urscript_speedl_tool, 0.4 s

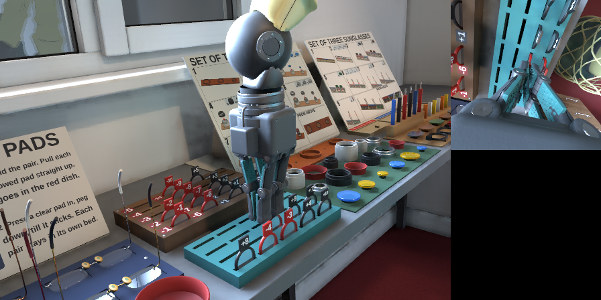R 41 256 534, 0 100 0, 70 0 -71, 3. Camera 294, -2 30 96, 100 8 0

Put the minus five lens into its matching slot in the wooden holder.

speedl(in_tool([-0.001, 0.001, -0.052, 0.00, 0.00, 0.00]), a=5)
rq_move(255)
